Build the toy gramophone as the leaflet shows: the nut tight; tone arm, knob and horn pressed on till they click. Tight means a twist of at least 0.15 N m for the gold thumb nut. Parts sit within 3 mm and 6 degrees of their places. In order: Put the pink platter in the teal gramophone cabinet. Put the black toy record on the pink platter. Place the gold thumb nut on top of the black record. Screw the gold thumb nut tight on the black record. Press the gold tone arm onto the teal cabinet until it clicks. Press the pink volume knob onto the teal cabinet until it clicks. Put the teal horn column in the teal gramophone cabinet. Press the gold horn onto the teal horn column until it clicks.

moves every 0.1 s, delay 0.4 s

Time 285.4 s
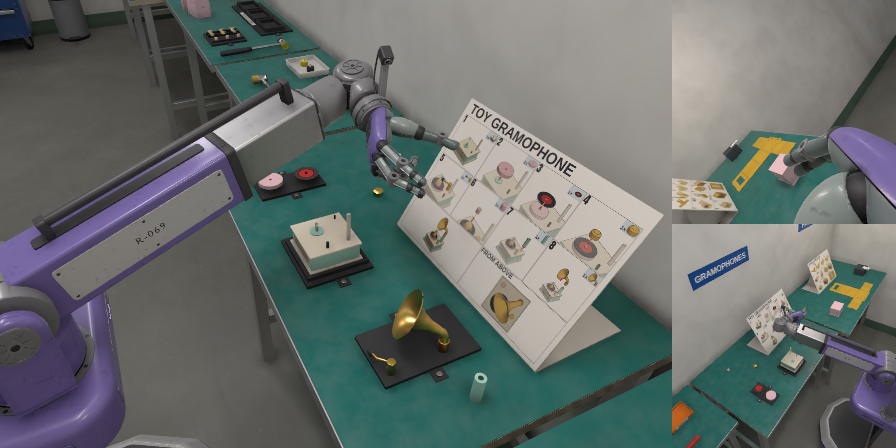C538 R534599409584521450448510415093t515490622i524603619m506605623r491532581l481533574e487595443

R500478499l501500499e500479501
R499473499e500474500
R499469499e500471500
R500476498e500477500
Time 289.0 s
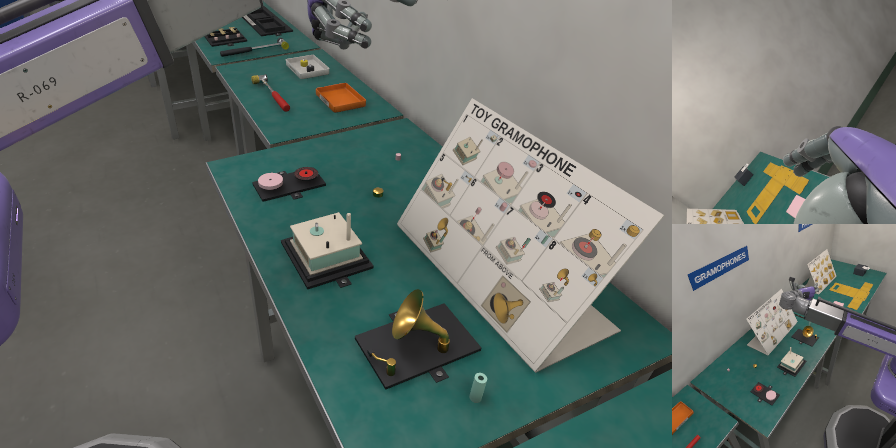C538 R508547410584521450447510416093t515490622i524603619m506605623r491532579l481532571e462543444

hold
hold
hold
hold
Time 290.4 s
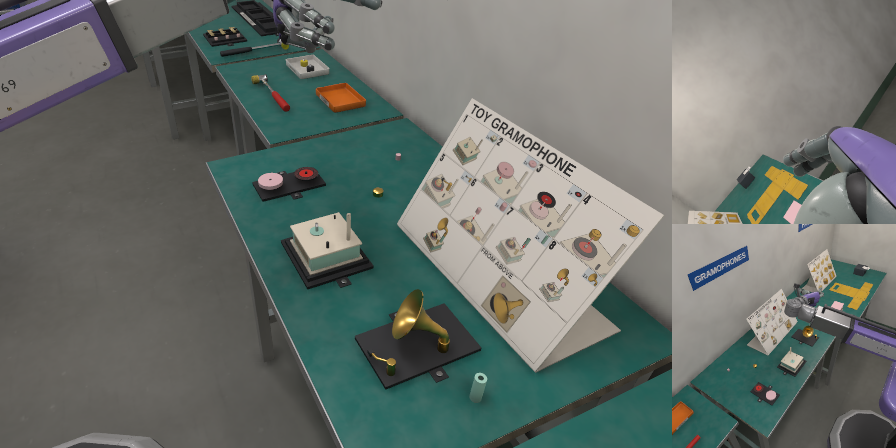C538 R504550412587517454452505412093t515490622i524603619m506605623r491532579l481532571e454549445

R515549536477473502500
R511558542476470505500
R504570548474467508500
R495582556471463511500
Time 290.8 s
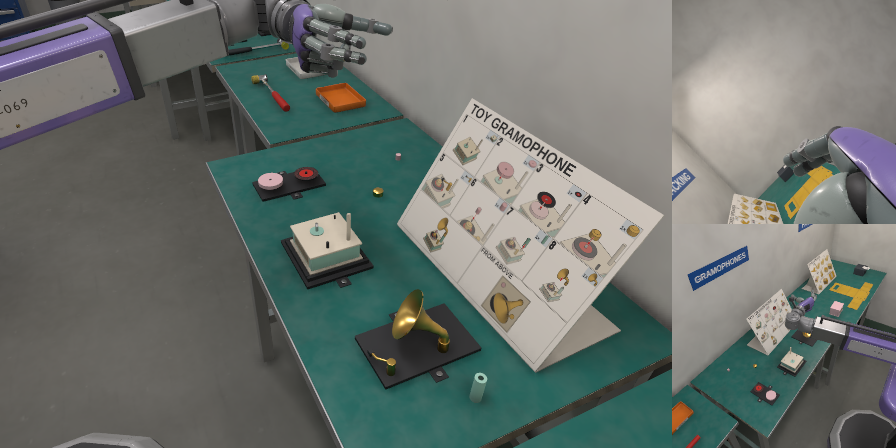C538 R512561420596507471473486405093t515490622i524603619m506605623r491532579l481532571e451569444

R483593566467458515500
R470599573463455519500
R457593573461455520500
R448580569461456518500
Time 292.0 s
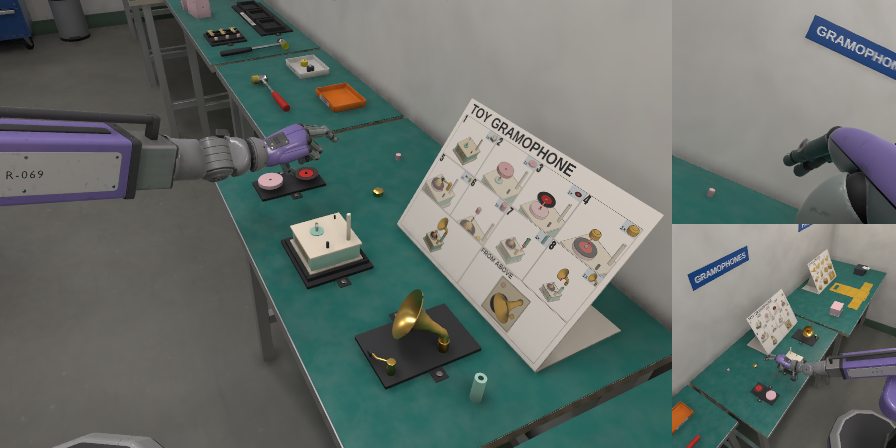C538 R480643491542577547571440536093t515490622i524603619m506605623r491532579l481532571e425611437

R476505503489484500500
R485502501493490500500
R493500500
hold
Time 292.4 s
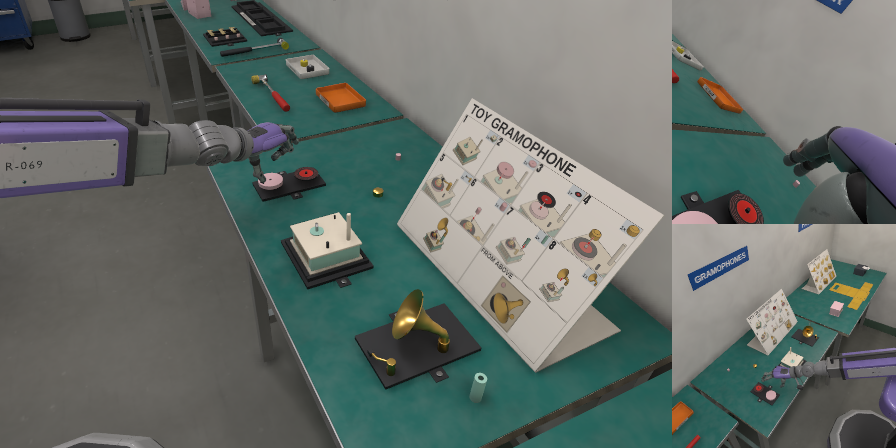C538 R462650498526591533551458575093t515490622i524603619m506605623r491532579l481532571e423607440

hold
hold
hold
hold
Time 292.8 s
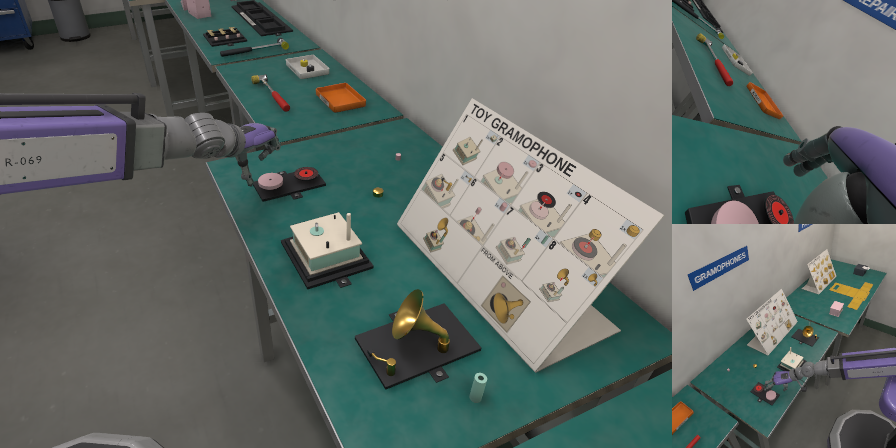C538 R457651498523593528541465584093t515490622i524603619m506605623r491532579l481532571e422606441

R500498498
hold
R500498499
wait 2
R500500499499500501500
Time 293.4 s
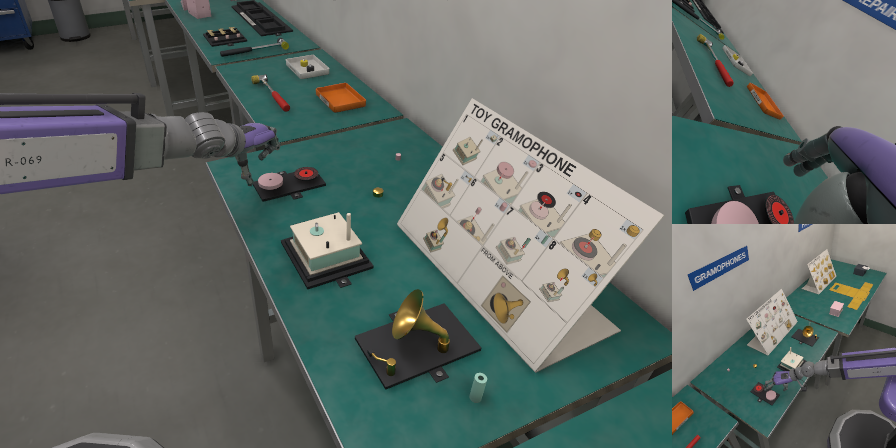C538 R457651498522593528541465584093t515490622i524603619m506605623r491532579l481532571e422605440

R502506504495503505500t500504500i500497501m500496500
R504513509491508509500t500507500i500494502m500493500
R507518512489511511500t500510500i500491503m500490500
R507519511488512512500t500505500i500492502m500495500
R506519508488513512500t500505500i500497501m500495500
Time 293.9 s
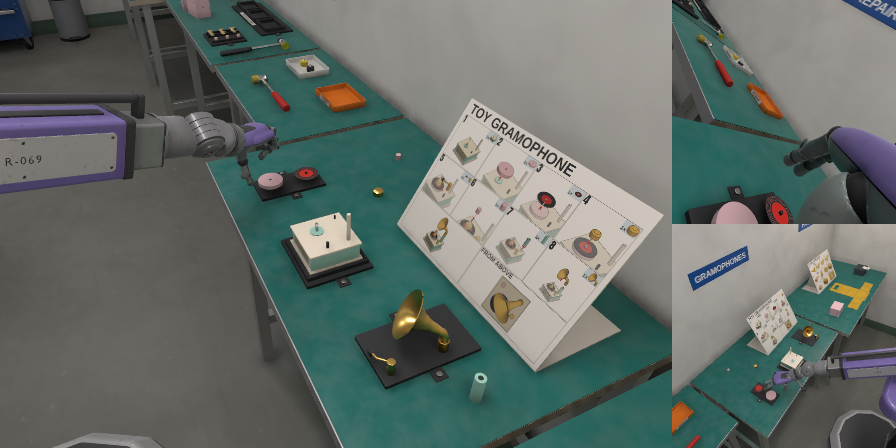C538 R457651498521594527542466584093t515490622i524603619m506605623r491532579l481532571e423605442

R505519506488512511500t500501500i500501500m500499500
R503518504492508508500t500513500i500495501m500493500r500499497l501500498
R501515502496504504500t500501500i500499500m500499500r500499499l501500500
R499509499t500505500i500497501m500497500
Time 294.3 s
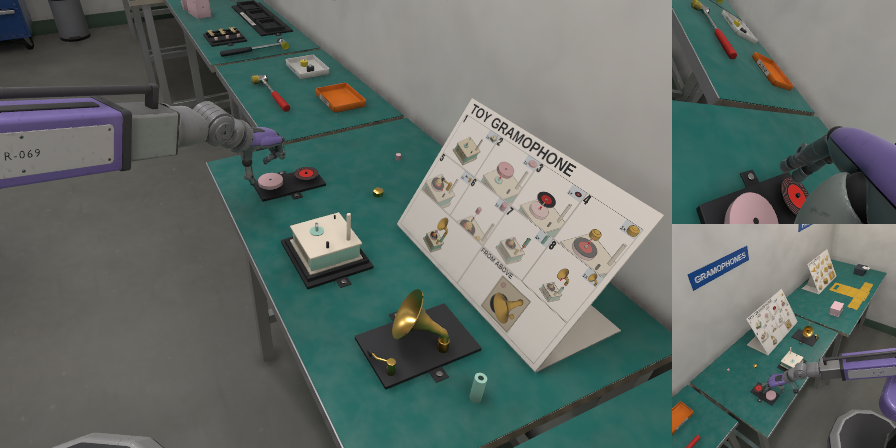C538 R459659502509599510557486581080t515499622i524594622m506596623r491532579l481532571e427606455

Rt500496500i500501500m500501500
R500499499500500500500m500501500
hold
hold
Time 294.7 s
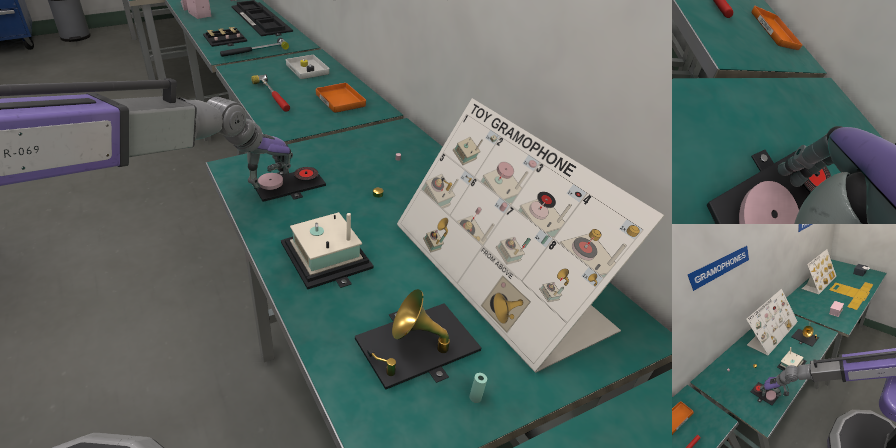C538 R460666503500600500566500575071t515506622i524592622m506592623r491531578l482532570e430609460

Rt500504500i500496501m500496500
R501498500t500507500i500493501m500493500
Rt500510500i500490501m500490500
Rt500502500i500501500m500499500
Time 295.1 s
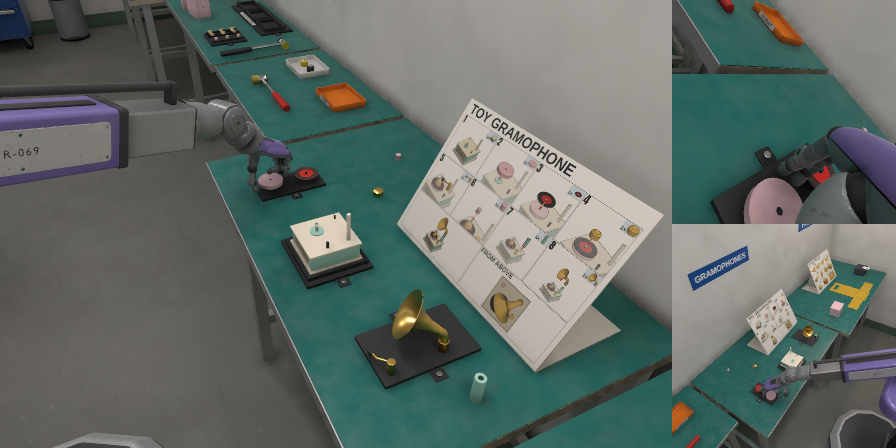C538 R460666503500600500566500575074t515503622i524592622m506592623r491531578l482532570e430609461

Rt500503500i499500500m500499500r500499497l501500498
Rt500497500i500500499m500497500r500501500l500501500
Rt500501500m500495500r500501500
Rt500503500i500497500r500500501
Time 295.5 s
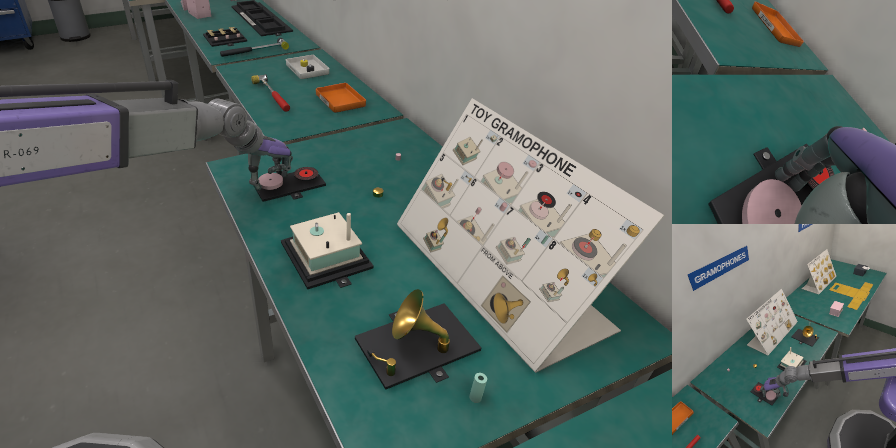C538 R460666504500600500566500575058t515511622i524584623m506584623r491531578l482532570e430608461

Rt500505500i500496501l501500501
Rt500500499i500497500
Rt500503499i500496500m500497499r500499497l501499499
Rt500504499r500499496l501499496
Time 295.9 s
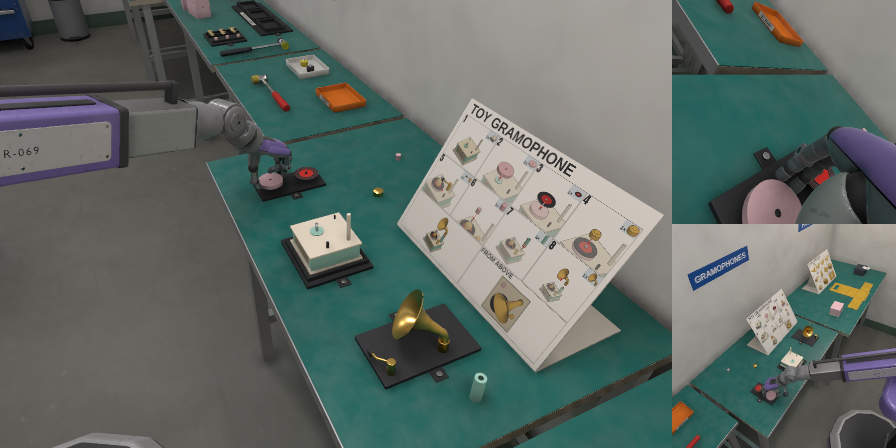C538 R460666504500600500566500575056t515511622i524584623m506581623r491532578l481533570e430608461

Ri500497500m500497500r500499496
R500497499t500504500i500497500m500497500r500499496l502499496
R500494498t500504500i500496500m500496500r500499496l501500496
R500491498r500499496l501500497
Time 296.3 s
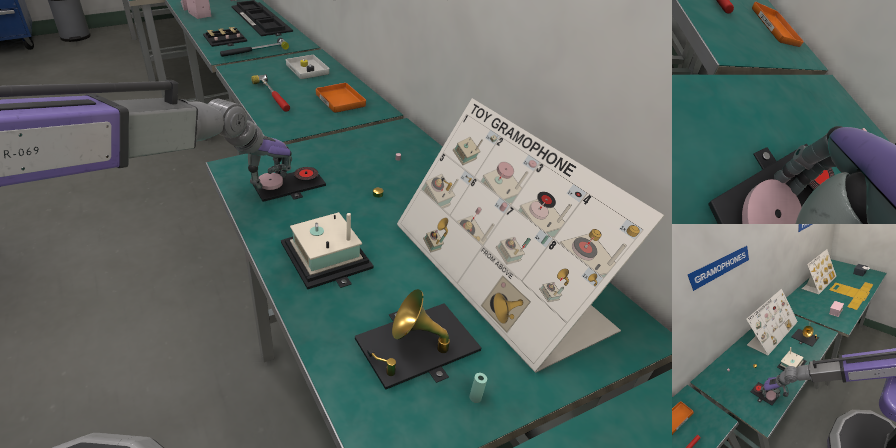C538 R460666504500600500566500575051t515514622i524580623m506580623r491531576l482532569e430608461

R500489498t500505499r500499496l501500497
R501486496500501500500r500500496
R503481493500503500500
R508480485500506500500
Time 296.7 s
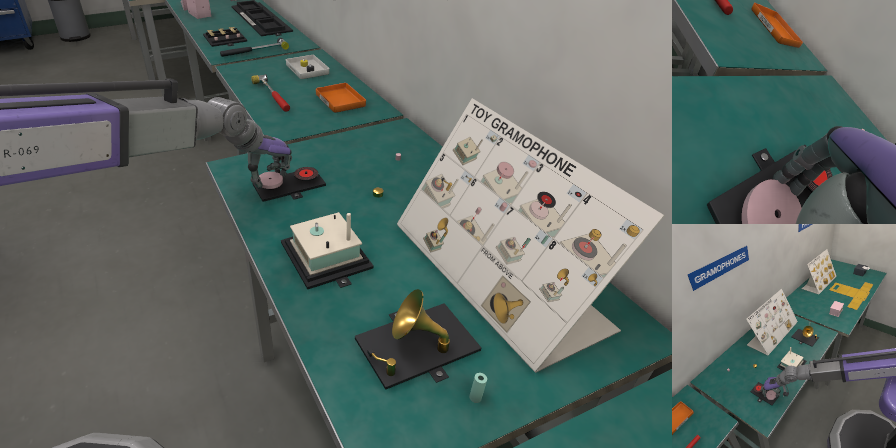C538 R460664503500600500566500575051t515514622i524580623m506579623r492529572l483531563e430607461

R515482473500509500500
R520486460500511500500
R523487453500513500500
R523488451499514500500
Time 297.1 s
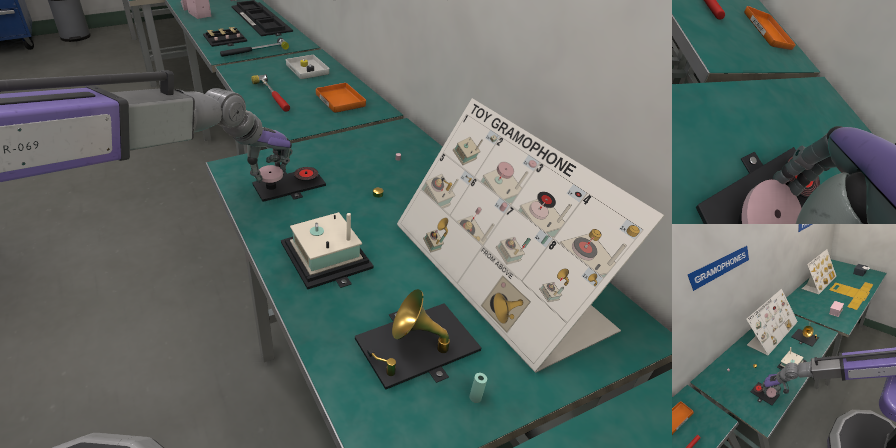C538 R461658501500600500569500573050t515514622i524579623m506579623r492529569l483531561e430602459

R522488451499514500500
R521488451499514500500
R522488452500514499500
R524488452500514499500
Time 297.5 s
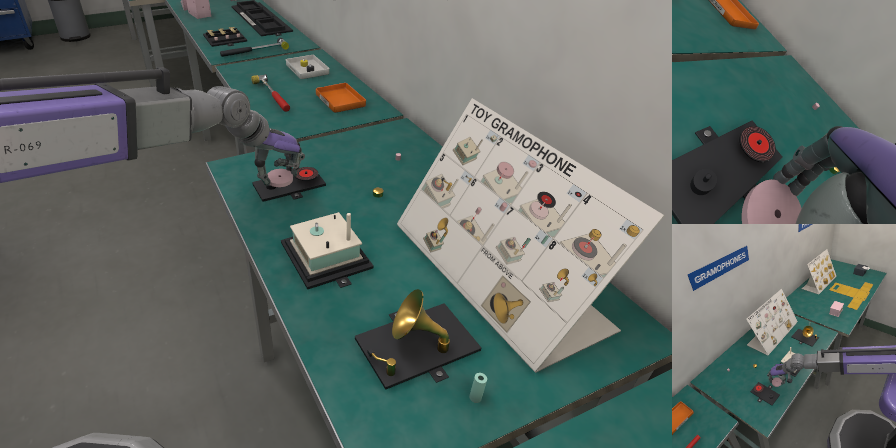C538 R470653484500600500580500560050t515514622i524579623m506579623r492529569l483531561e433597446

R525489451499514500500
R523492453499513500500
R522495455499512500500
R517502464499510499500
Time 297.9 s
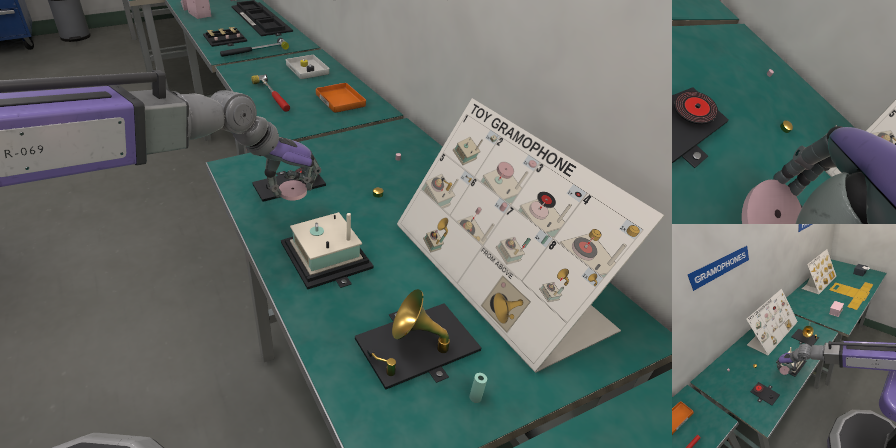C538 R479649465500600501590500544050t515514622i524579623m506579623r492529569l483531561e437593433

R511510478499507499500
R505512490500504500500
R503506496500502500500
hold
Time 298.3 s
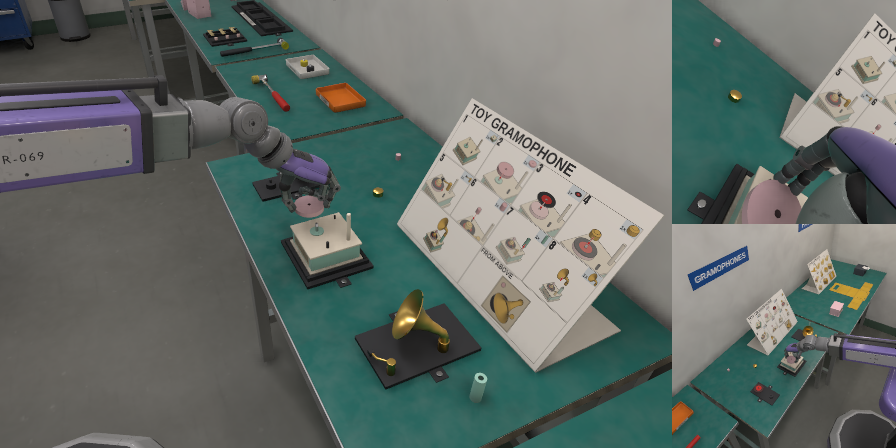C538 R488647448499600500596500528050t515514622i524579623m506579623r492529569l483531561e442592423

hold
hold
R500502501498500499500
R500504503
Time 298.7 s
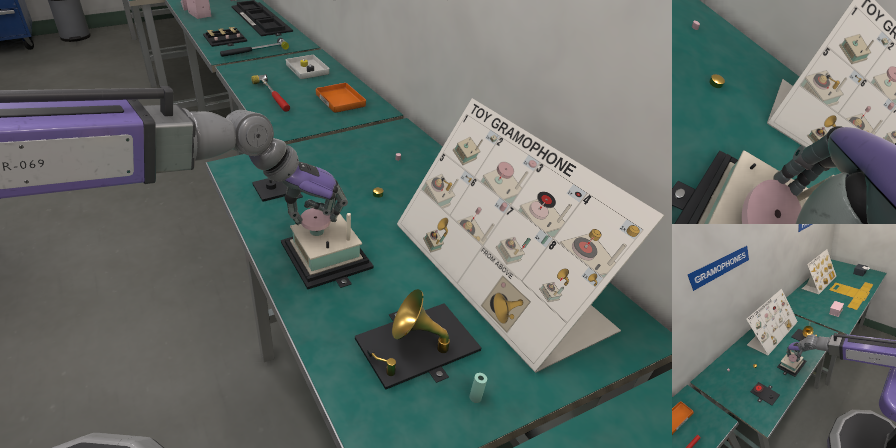C538 R489650446500600500597500525050t515514622i524579623m506579623r492529569l483531561e443594422

R500504502498500499500
R500503501
R500502499
R500502499
R500501499
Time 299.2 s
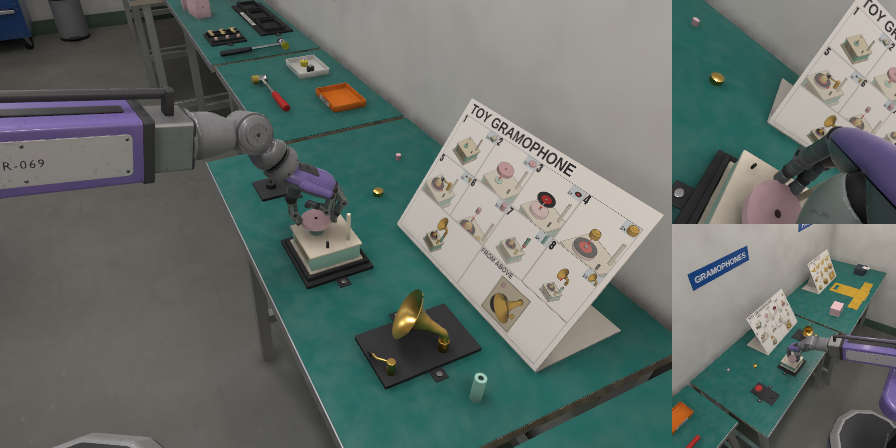C538 R489651446501600498597500524050t515514622i524579623m506579623r492529569l483531561e443595423

R500501499
hold
hold
hold
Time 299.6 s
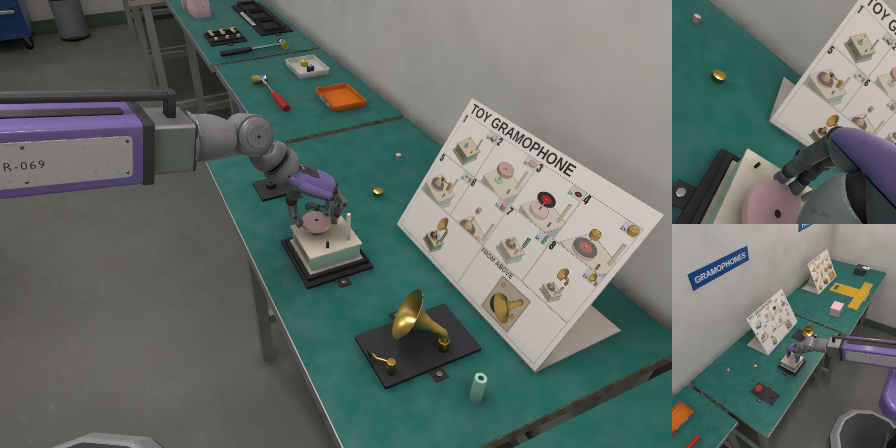C538 R489652446501600497597500524050t515514622i524579623m506579623r492529569l483531561e443596424

R500504499
R500509500500500499500
R500511500
R500508500
R500504500
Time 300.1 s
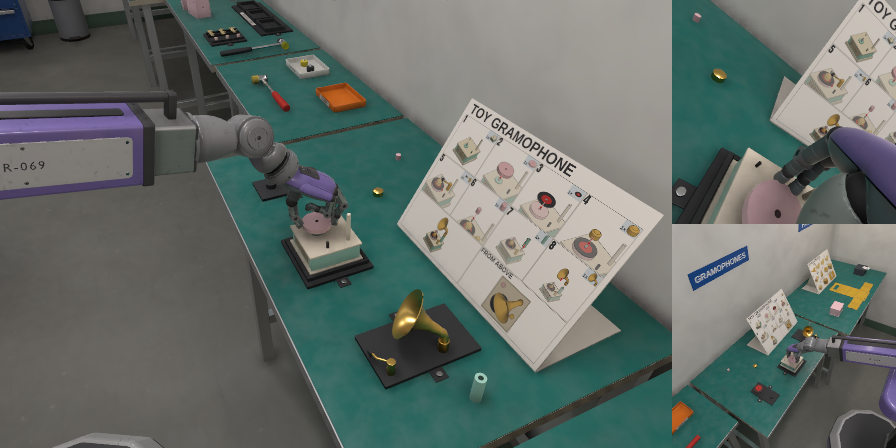C538 R489653446501600497597500524050t515514622i524579623m506579623r492529569l483531561e443597424

hold
hold
R500501499
hold
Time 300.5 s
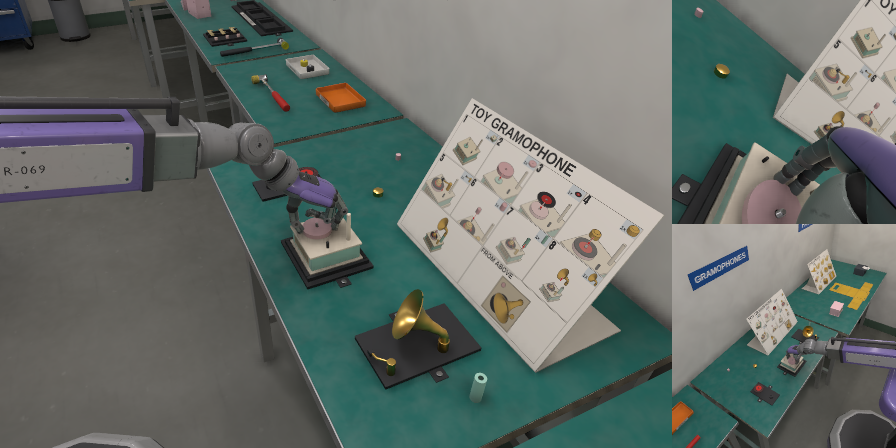C538 R489657447502600497597499524050t515514622i524579623m506579623r492529569l483531561e443600424

Rt501502500i500498500m500498500
Rt500499500i500499500m500499500r500501500
Ri500501500m500501500r500501500
Rt500499500r500499500
Rt500499500i500501500m500501500r500499500
Rt500498500i500502500m500502500
Rt500494500i500505500m500505500l500500501
Rt500489500i500509499m500510499r500501503l500500504
Rt500486500i500510499m500510500r499502505l500500505
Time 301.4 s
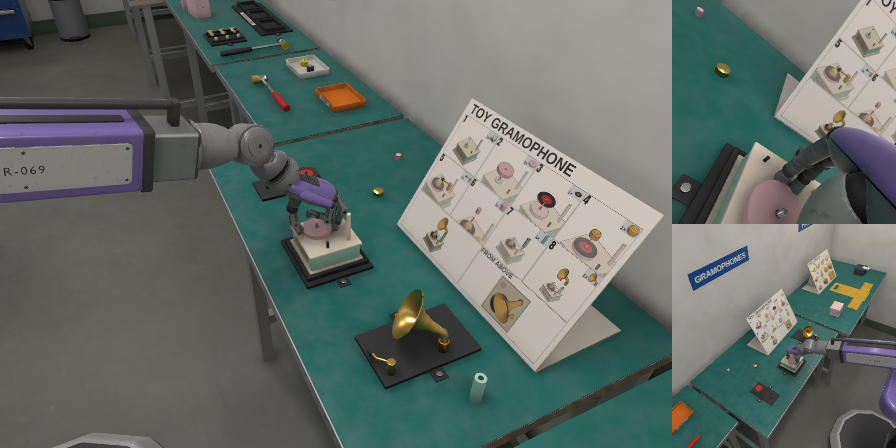C538 R489657447501600497597499524052t515514622i524581623m506580623r492529570l483531561e443600424

Rt500486500i500506499m500507500r499502505l500500505
Rl500500504
Rt500501500r500500502
Rt500505501r500500502l500501502
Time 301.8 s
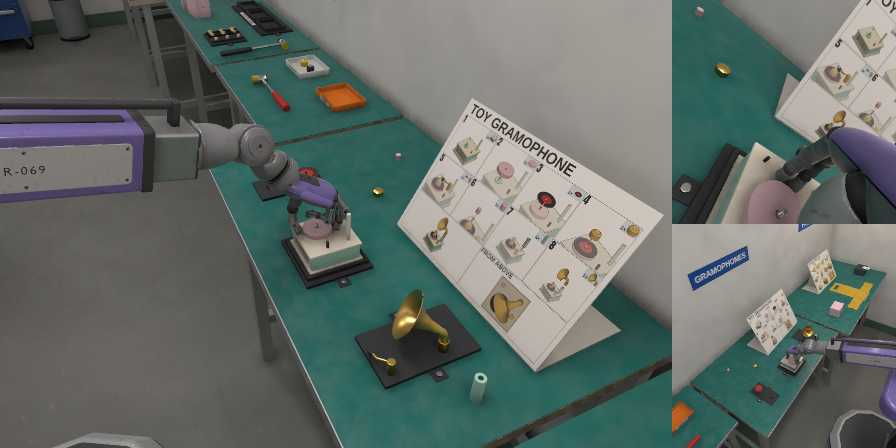C538 R490657447501600497597499524065t515507621i524588623m506588623r492530572l483531563e443600424

hold
Rl500501502
hold
Rl500501502
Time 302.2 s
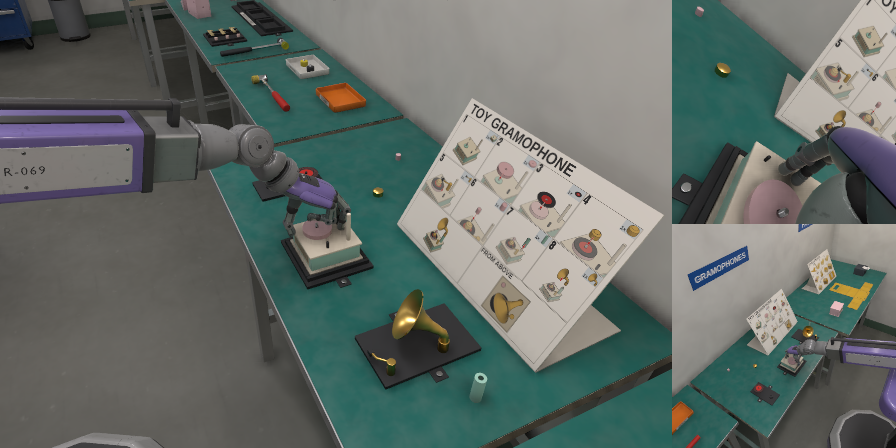C538 R489657447502600497597499524078t515499622i524592622m506592623r491531577l483531568e442600424

R500497499t500502499
R500488500501500500500
R499478503502499498500
R495478520506497493500
R491485539510494488500t500499500
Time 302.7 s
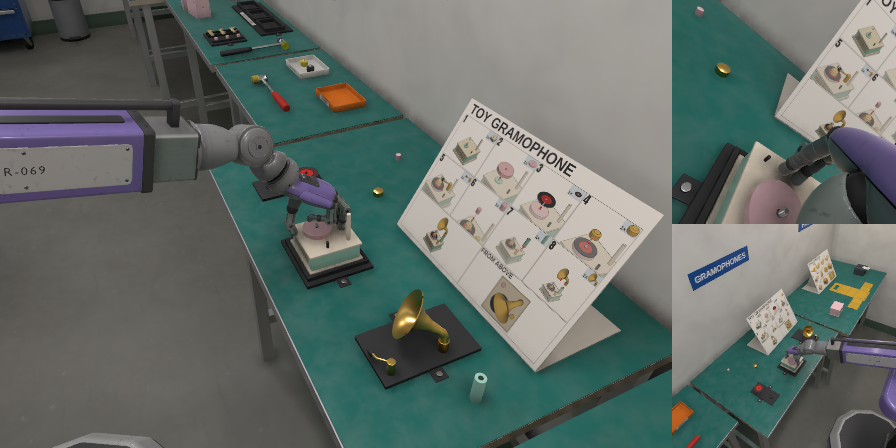C538 R489657447502600497597499524075t515502622i524592622m506593623r491531579l482532570e442600424

R488494551512493485500
R486500555514493484500
R485503555515492484500
R484503556514491485500
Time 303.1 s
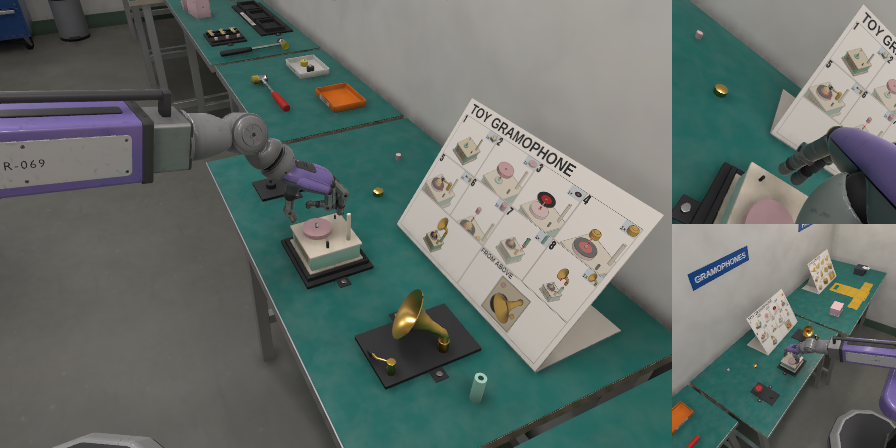C538 R488650455510599504595489528074t515503621i524592622m506593623r491531579l482532570e438597426

R485503557509491491500
R486505559505491496500
R488506560502491499500
R490508557501491500500
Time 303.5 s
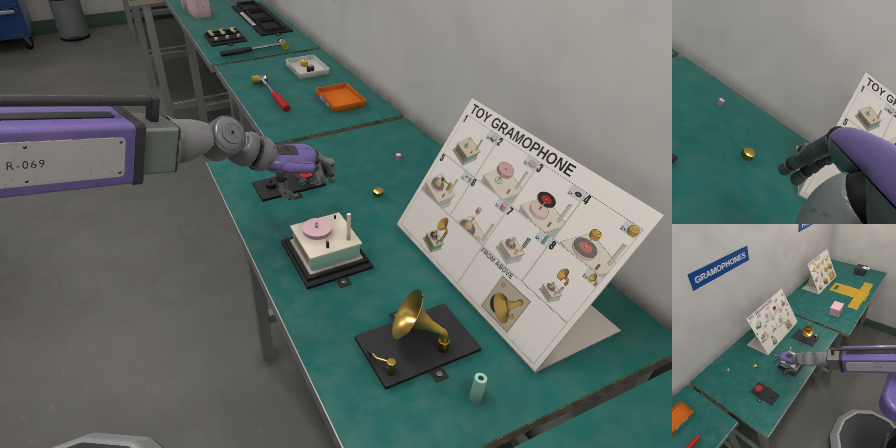C538 R483650477529593524587464533075t515503621i524592622m506593623r491531579l482532570e429606436

R494511545500492500500
R498513531500494500500
R500510516
hold
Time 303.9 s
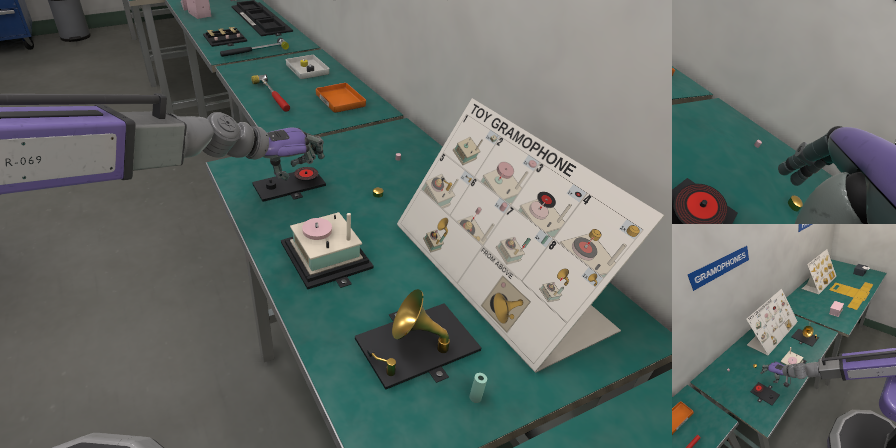C538 R478652501529591530581460542075t515503621i524592622m506593623r491531579l482532570e428610452

R499500499501499500500
hold
hold
hold
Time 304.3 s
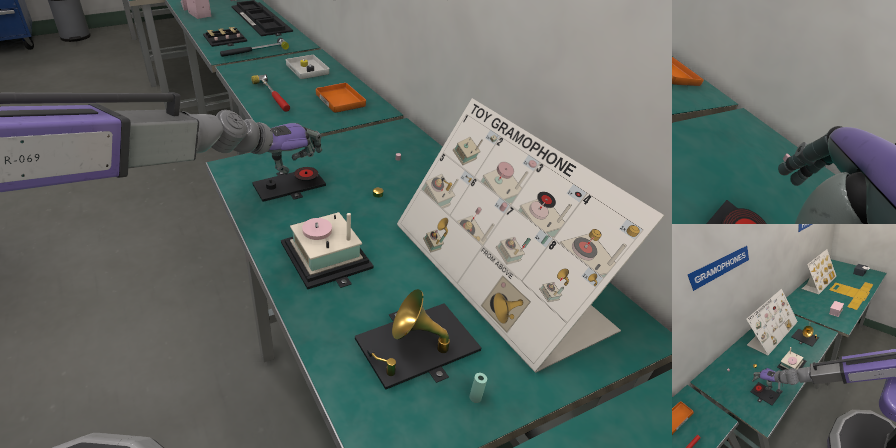C538 R478656510528591531579460546075t515503621i524592622m506593623r491531579l482532570e430614459

R504504502494501505500i500498501
R507509505488501510500t500505501i500496501m500498500r500500498l500501500
R508513508485500513500t500500501i500499501m500499500r500500499l500500501
R506513508485499513500t500502501i500498501m500499500l500500501
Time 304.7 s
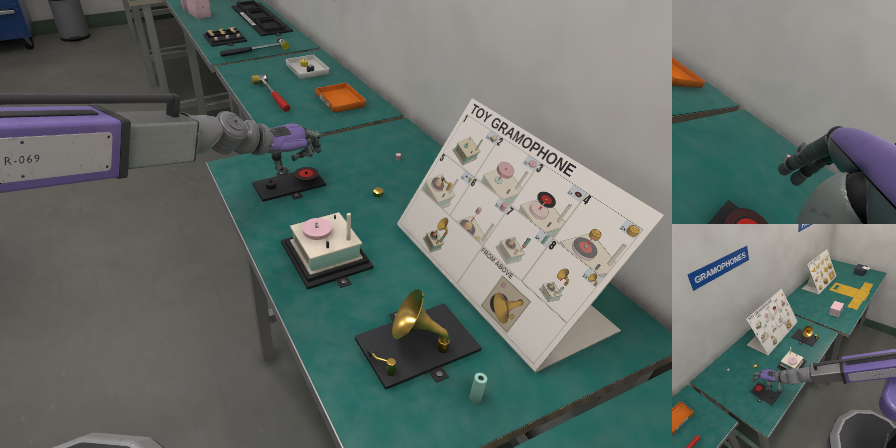C538 R478656510527591532579460546075t515503621i524592622m506593623r491531579l482532570e430614459

R505513506485500513500t501510500i499495501m500495500r500499497l501500498
R504513505486500513500t501519499i499491501m500491500r500499496l501499496
R502513502490500509500t500498500i500503500m500500499r500500501l500500501
R501511501494500505500t499491500m500504500r500501502
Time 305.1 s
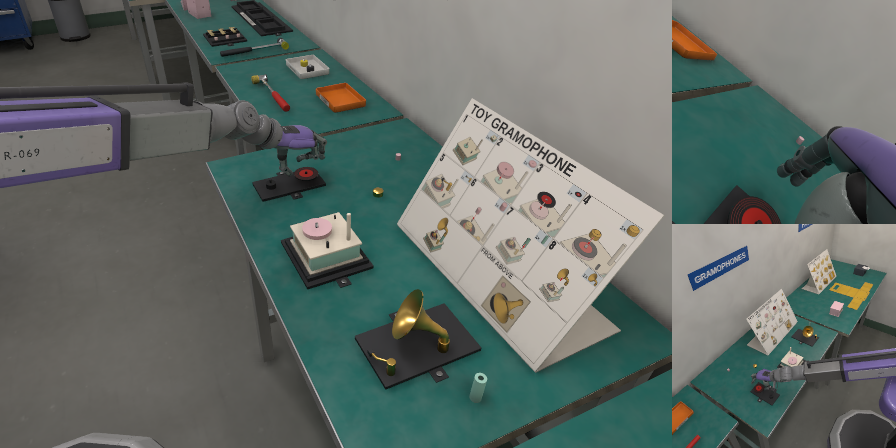C538 R480662512513598515584481551071t515504623i524589623m506592623r491531578l482532570e437611468

R500506499
hold
hold
hold
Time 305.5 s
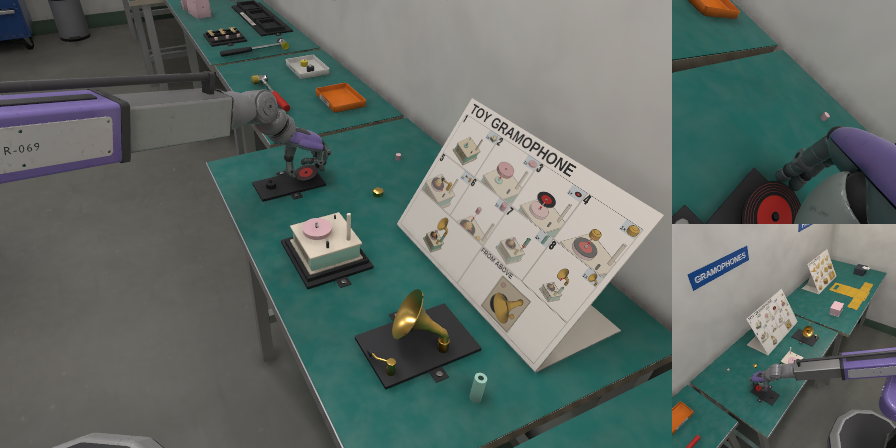C538 R481667513500600500585499553064t515509623i524588623m506589623r491531578l482532570e444610475

Rt500505500i500497501m500497500
R500499498t500507500i500496501m500495500
hold
Rt500502500i500498500m500495500
Rm500495500
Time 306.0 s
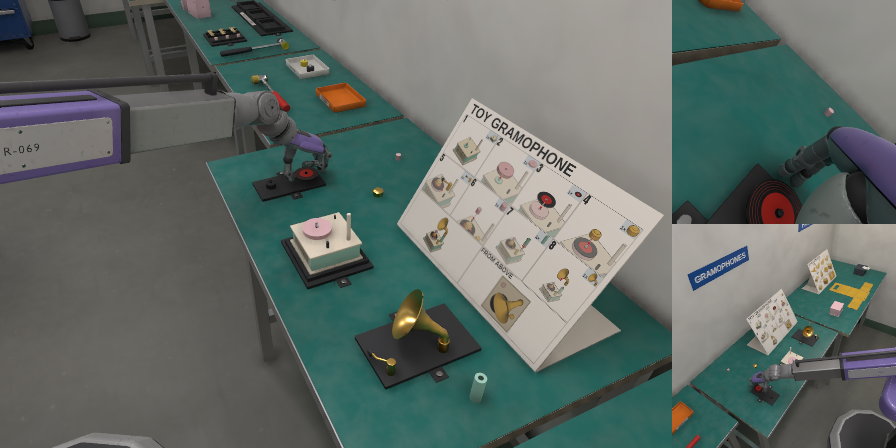C538 R481668513500600500585500553069t515506622i524590623m506590623r491532579l482532570e444611476

Ri500498500
Rt500502500i500497500
Ri500497500
Rt500501500i500500499
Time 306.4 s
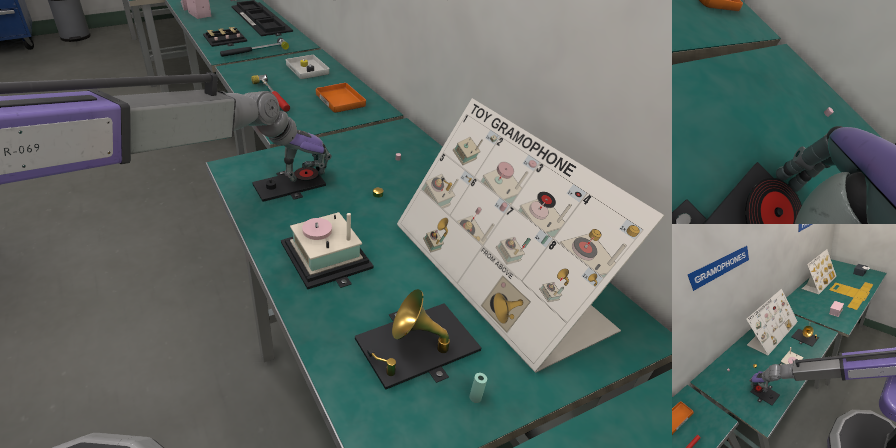C538 R481668513500600500585500553058t515511622i524586623m506583623r491532579l482532570e444611476

Rt501504499i500501500m500497499r500499498l501500499
Rt501505499i500500501m500496499r500499496l501500497
Rt501507499i500497500m500495499l502499496
Rr500499496l501499496
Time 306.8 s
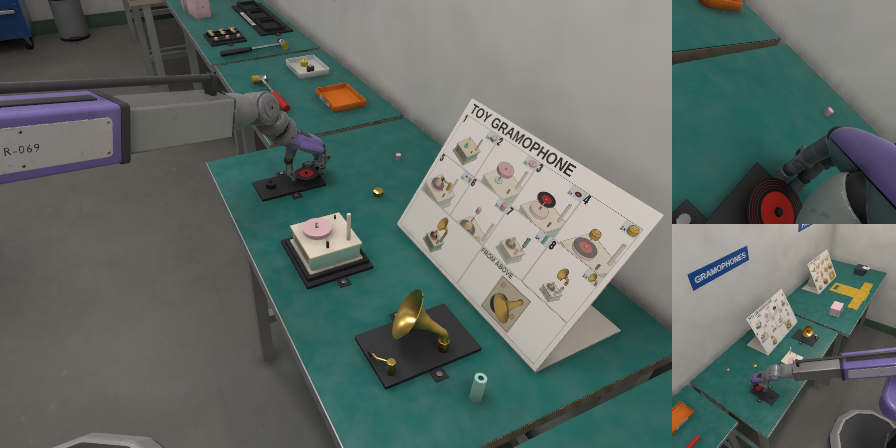C538 R481668513500600500585500553055t515512623i524583623m506582623r491532579l482532570e444611476

Rr500499496l501499496
Rt500505499r500499496
Rt500504500i500501500m500497500r500499496l501500498
Rt500503500i500502500m500498500l500501500
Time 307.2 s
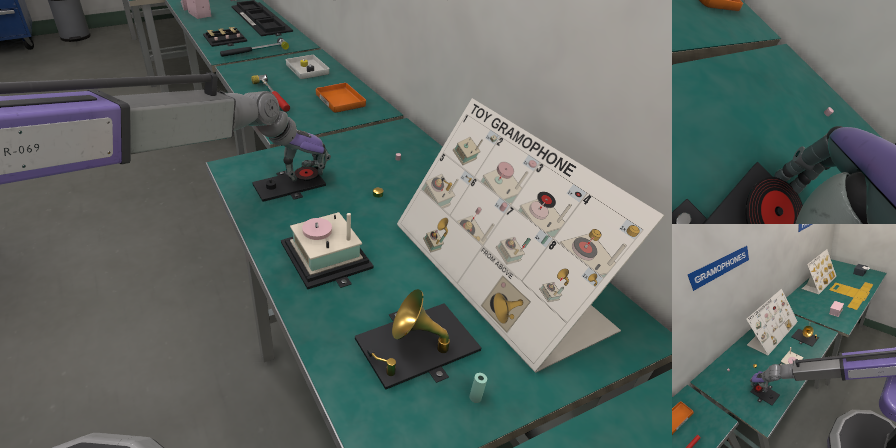C538 R481668513500600500585500553052t515514622i524581623m506580623r492531575l483531566e444611476

Rt500502500r500500499l500501501
Rt500502500l500501503
Rt500501500i500501500m500499500r500501501l500500503
R499498499r500500502l500500504
R499496499r500500502
R500493499i500501500l500501503
R500490499r500500501
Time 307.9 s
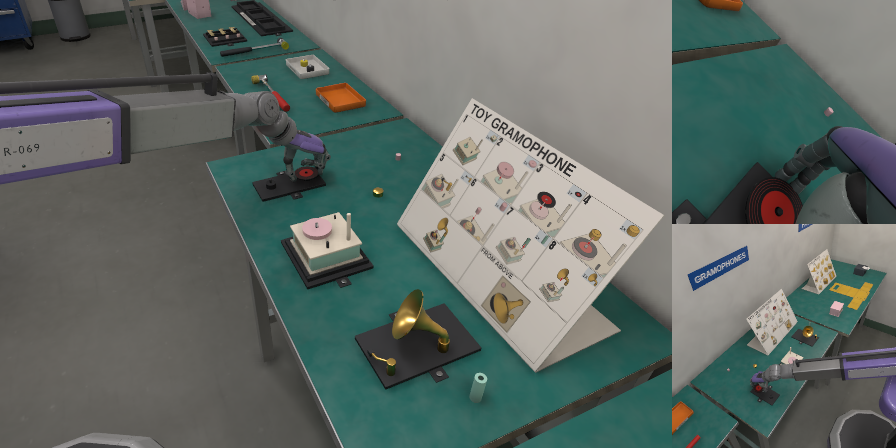C538 R481668513500600500585500553053t515513622i524583623m506580623r492530572l483531564e444611476

R500488498
R500484494i500498500m500502500r499501503l500501502
R501481487500502500500l500501502
R502481473500504500500l500501502
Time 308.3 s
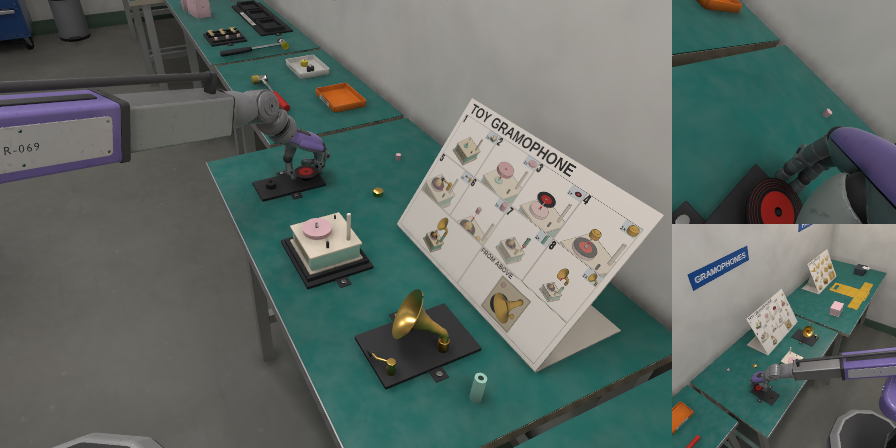C538 R481666513500600500585500553053t515513622i524584623m506580623r492530575l482531567e444609475

R503483460500505500500
R506485449500506500500t500499500
R507487446500507500500
R508489445500507500500
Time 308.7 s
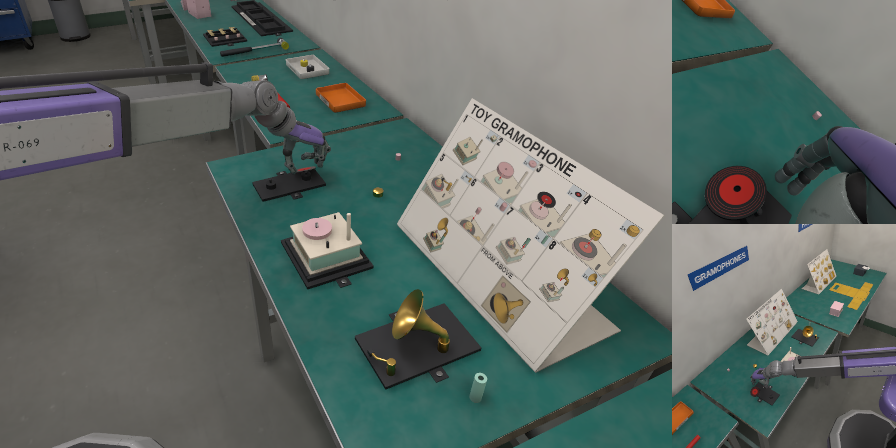C538 R481660508500600500586500550052t515514622i524582623m506581623r491531578l482532569e443604471

R507490445499507500500
R507490445499507500500
R507490445499507500500
R507490443500507500500
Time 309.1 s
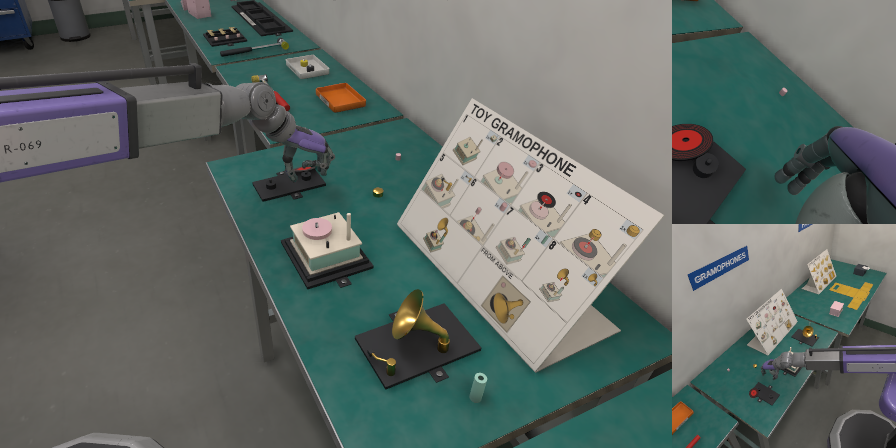C538 R484655487500600501590500543053t515513622i524582623m506581623r491531578l481533570e443599454

R507491444500507500500
R507494446499507500500
R507498453499506500500
R505506468499505500500
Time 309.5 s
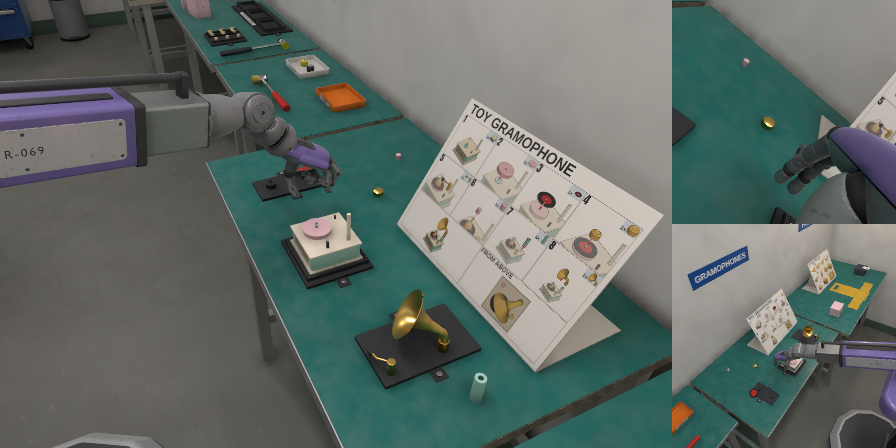C538 R487651466500600500594500534053t515513622i524582623m506581623r491531578l481533570e443596437

R503512483
R501511494
R500504498500501500500
hold
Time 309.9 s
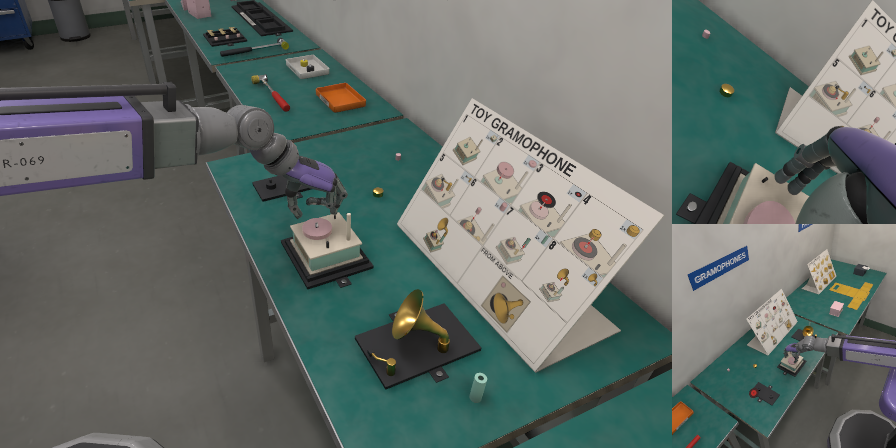C538 R489650448500600500597500526053t515513622i524582623m506581623r491531578l481533570e443595423

hold
hold
R498491504501499498500t500497500i500503500m500504500
R497484511503498495500t500493500i500507500m500507500
